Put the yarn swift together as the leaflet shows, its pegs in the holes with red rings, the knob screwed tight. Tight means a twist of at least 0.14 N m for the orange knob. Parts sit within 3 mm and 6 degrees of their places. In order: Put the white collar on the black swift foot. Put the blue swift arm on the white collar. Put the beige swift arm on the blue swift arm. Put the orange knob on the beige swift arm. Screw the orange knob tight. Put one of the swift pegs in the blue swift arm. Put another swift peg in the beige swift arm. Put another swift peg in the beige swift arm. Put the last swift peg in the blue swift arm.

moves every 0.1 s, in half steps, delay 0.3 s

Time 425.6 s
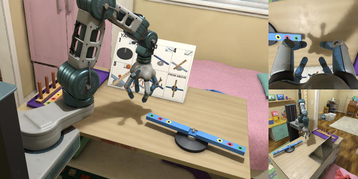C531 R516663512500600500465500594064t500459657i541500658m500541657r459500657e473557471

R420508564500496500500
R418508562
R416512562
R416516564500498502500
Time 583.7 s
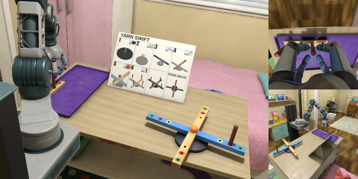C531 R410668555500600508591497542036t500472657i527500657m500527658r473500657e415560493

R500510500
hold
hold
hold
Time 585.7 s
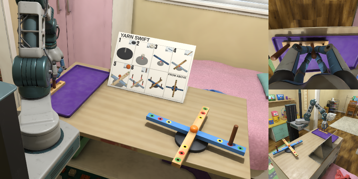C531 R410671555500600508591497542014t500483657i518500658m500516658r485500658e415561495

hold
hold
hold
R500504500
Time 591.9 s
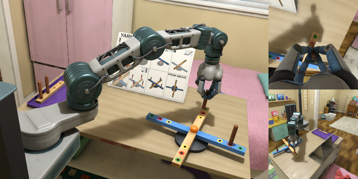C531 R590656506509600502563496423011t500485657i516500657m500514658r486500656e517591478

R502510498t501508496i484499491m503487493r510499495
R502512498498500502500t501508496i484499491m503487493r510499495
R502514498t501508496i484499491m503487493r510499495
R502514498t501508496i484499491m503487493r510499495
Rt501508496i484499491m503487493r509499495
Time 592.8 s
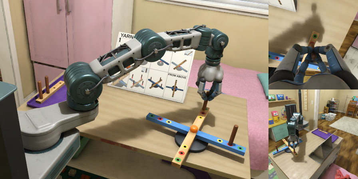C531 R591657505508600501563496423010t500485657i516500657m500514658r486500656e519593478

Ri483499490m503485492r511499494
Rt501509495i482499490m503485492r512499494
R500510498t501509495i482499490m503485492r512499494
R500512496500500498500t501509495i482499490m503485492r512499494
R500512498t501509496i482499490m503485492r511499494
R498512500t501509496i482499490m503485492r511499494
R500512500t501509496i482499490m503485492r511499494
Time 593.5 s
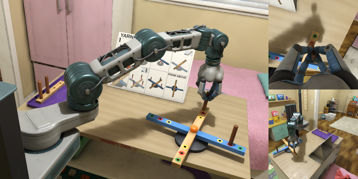C531 R591657505508600501563496423010t500485657i516500657m500514658r486500656e519593478

R500512500i482499490m503485492r511499494
R500512500i482499490m503485492r511499494
R500512500t501509495i482499490m503485492r511499494
R498512498t501509495i482499490m503485492r511499494
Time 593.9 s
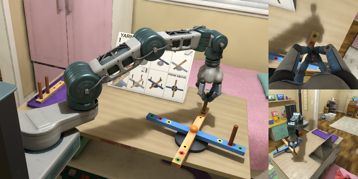C531 R591658505509600501563495423010t500485657i516500657m500514658r486500656e518592478

R498512498t501509496i482499490m503485493r511499494
R498512500t501509496i482499490m503485492r511499494
R500514500t501509496i482499490m503485492r511499494
Rt501509496i482499490m503485492r511499494
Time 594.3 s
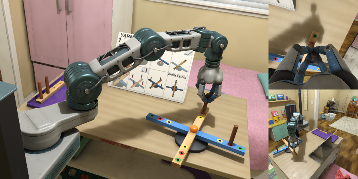C531 R591659505509600501563495423010t500485657i516500657m500514658r486500656e518592478

R500512498t501509496i482499490m503485492r511499494
R500514498t501509495i482499490m503485492r511499494
R500514500t501509495i482499490m503485492r511499494
R500514500t501509495i482499490m503485492r511499494
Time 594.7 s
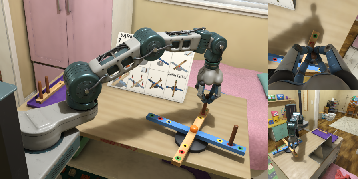C531 R590660505509600501563496423010t500485657i516500657m500514658r486500656e518592478

R500512500t501509496i482499490m503485492r511499494
R500512500t501509496i482499490m503485492r511499494
Rt501509496i482499490m503485492r511499494
R500510498t501509496i482499490m503485492r511499494
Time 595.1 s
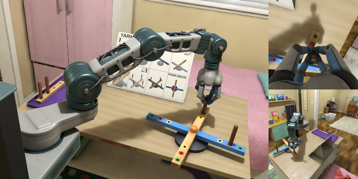C531 R591661505509600501563495423010t500485657i516500657m500514658r486500656e518592478

Rt501509496i482499490m503485492r511499494
R500508500t501509496i482499490m503485492r511499494
Rt501509495i482499490m503485492r511499494
Rt501507497i486499493m503489495r508499496
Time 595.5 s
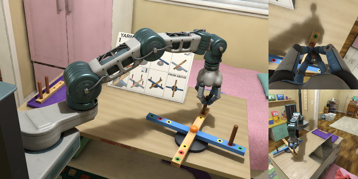C531 R591662504509600501563495423010t500485657i516500657m500514658r486500656e518592478

Rt500502499i495500498m501496498r503500499
Rt500499500i501500500m500501500r499500500
Rt500497500i503500500m500503500r497500500
Rt500495500i505500500m500505500r495500500
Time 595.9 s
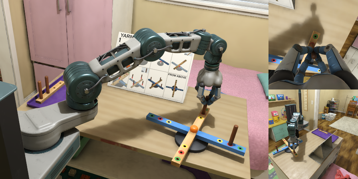C531 R591662505509600501563495423011t500485657i516500657m500514658r486500656e518592478

Rt500488500i512500499m500514499r487500500
Rt500490500i509500500m500511499r489500501
Rt500494500
hold
hold
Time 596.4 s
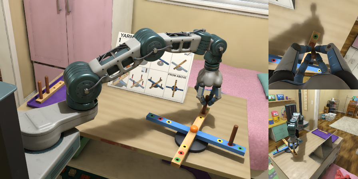C531 R591662504509600501563495423023t500479657i522500658m500520658r481500657e518592478

Rm500499500
Rm500499500
hold
R500504500
R500498498
R500490498
R498482500
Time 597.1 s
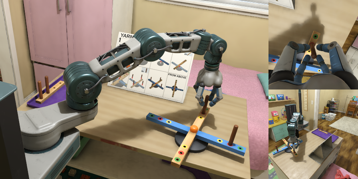C531 R591662504509600501563495423036t500472657i527500657m500527657r473500658e518592478

R500474504
R500466504
R500468500
R500474498
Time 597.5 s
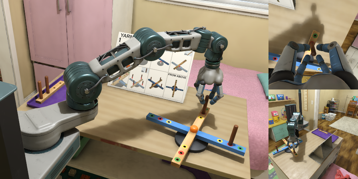C531 R591659504509600501563495423036t500472657i527500657m500527657r473500658e518591477

R500490500
hold
R500508498
hold
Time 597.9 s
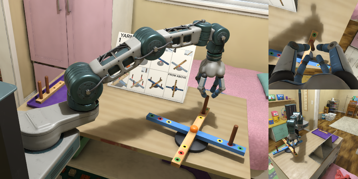C531 R591650504509600501563495423036t500472657i527500657m500527657r473500658e518591477

hold
hold
R494508502
R486506504
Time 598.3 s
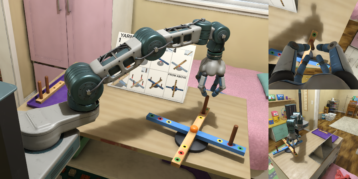C531 R591650504509600501563495423036t500472657i527500657m500527657r473500658e518591477

R472504505498496500500
R458502507498494500500
R444502511500492500500e444450511
R432502512500490500500
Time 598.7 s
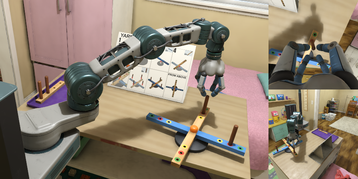C531 R589650505509600501563496423036t500472657i527500657m500527657r473500658e517590477

R416504516498486502500
R404506515498482502500
R396504515498480502500
R392502515498480502500
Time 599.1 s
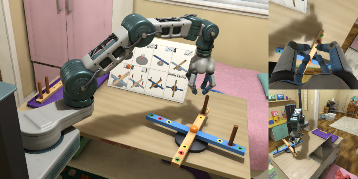C531 R578649507509600501568495427036t500472657i527500657m500527657r473500658e505579479

R394504515498478502500
R398508515498476504500
R398508517498474504500
R397508519498474504500
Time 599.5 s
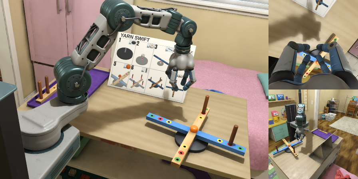C531 R556648510508600502578495437036t500472657i527500657m500527657r473500658e487567480

R393510519498474504500
R392512517498474502500
R392510515498476502500
R392506515498476502500
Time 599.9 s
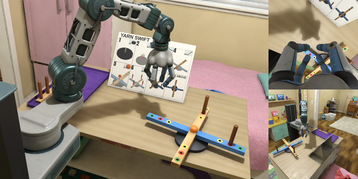C531 R534648514507600502588495453036t500472657i527500657m500527657r473500658e470560480

R396506517498476504500
R395508521498476504500
R395510523498476504500
R391512525498476502500
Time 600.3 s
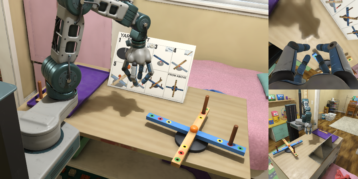C531 R511648518506600503595495470036t500472657i527500658m500527657r473500658e453556477

R391512525498478502500
R393514523498478502500
R395514523498476502500
R397514521498476502500
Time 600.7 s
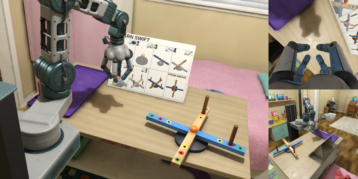C531 R488649523504600502599496488036t500472657i527500657m500527657r473500658e439555474

R399514521498478504500
R401516523500478504500
R401518527500478502500
R397518529500478502500
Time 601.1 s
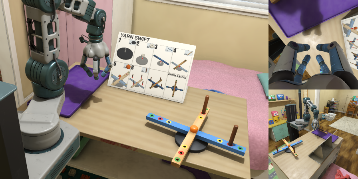C531 R465650528503600501600497506036t500472657i527500658m500527657r473500658e429555471

R395516531498480502500
R397516529498480502500
R401520527500482502500
R405526524500484502500
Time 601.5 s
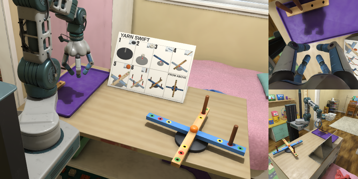C531 R443652534502600501598498522036t500472657i527500658m500527657r473500658e423555471

R413528520500486502500
R426528516500488502500
R442524510502490502500
R456520507502492502500
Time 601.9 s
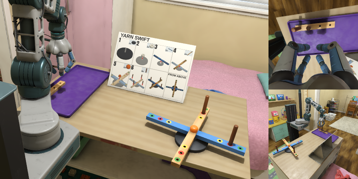C531 R421655539501600500594499535036t500472657i527500657m500527657r473500658e417556477

R472518505
R484516504500498500500
R494512504
R498508502
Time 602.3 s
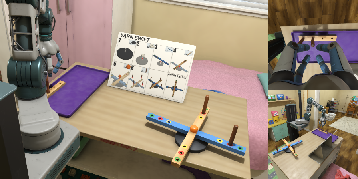C531 R408658542500600500591500542036t500472657i527500658m500527657r473500658e412556481

hold
hold
hold
R500512500
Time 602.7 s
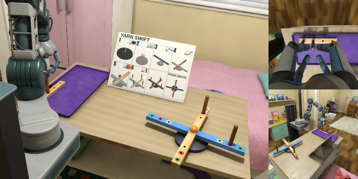C531 R406659543500600500590500543036t500472657i527500658m500527657r473500658e411557482

R500518500
R500528500
R500534498
R498536498
R498536498
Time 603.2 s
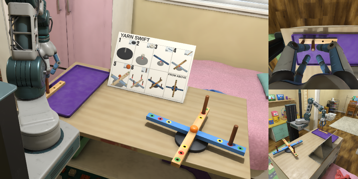C531 R405661543500600500590500543036t500472657i527500658m500527657r473500658e411557483

R498536500
R500536500
R500530500
R500522500
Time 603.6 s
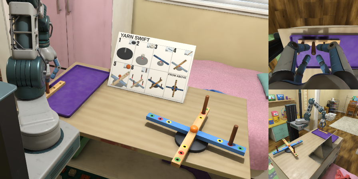C531 R405667543500600500590500543036t500472657i527500657m500527657r473500658e411558486

hold
hold
hold
Rt500504500i495500500m500495500r505500500
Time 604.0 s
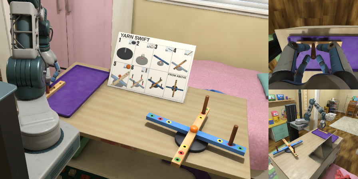C531 R405671543500600500590500543036t500472657i527500658m500527657r473500658e410559489

hold
Rt500505500i495500500m500495500r505500500
Rt500505500i495500500m500495500r505500500
Rt500505500i495500500m500495500r505500500
Rt500505500i495500500m500495500r505500500
Rt500505500i495500500m500495500r505500500
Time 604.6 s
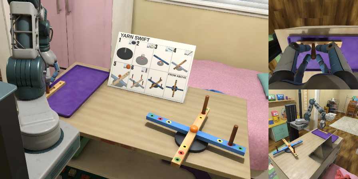C531 R405671543500600500590500543028t500476657i523500658m500523657r477500658e410559489

Rt500505500i495500500m500495500r505500500
Rt500505500i495500500m500495500r505500500
Rt500501499i498500499m500499499r502500499
Rt500504497i492500495m500492495r508500495
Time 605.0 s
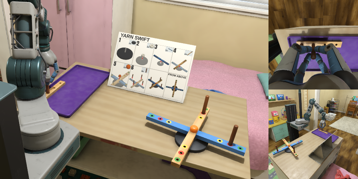C531 R405671543500600500590500543016t500482657i518500658m500517657r482500658e410559489

Rt500509494i485500491m500485491r515500491
Rt500512494i481500490m500481490r518500490
Ri482500490
Rt500510495m500483491
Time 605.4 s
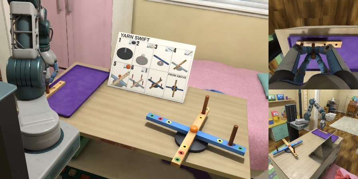C531 R405671543500600500590500543012t500485657i516500657m500515657r485500657e410559489

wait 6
R500504500
R502502500
R502500500
R502500500
R500500502
R500500500
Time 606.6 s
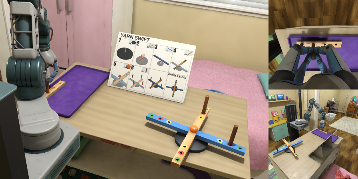C531 R405671543500600500590500543010t500485657i515500657m500515657r485500657e411559489

R502500500
R502498500
R502496500
R500498500
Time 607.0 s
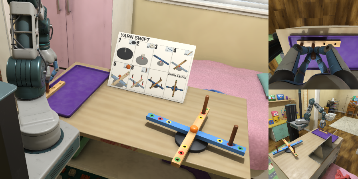C531 R405669543500600500590500543010t500485657i515500657m500515657r485500657e411559488

hold
hold
hold
hold
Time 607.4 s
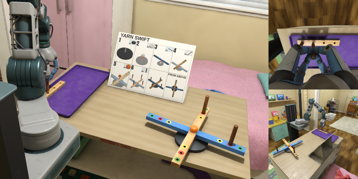C531 R405667543500600500590500543010t500485657i515500657m500515657r485500657e411558486

R504506500
R510502498
R518496496500502500500
R524492495500504500500
R534488495500506500500
R542486491500508500500
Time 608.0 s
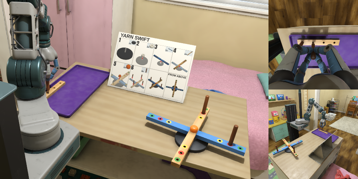C531 R406666543500600500590500543010t500485657i515500657m500515657r485500657e411558486

R554486483500510500500
R565486476500512500500
R577490470498514500500
R585494468498518500500
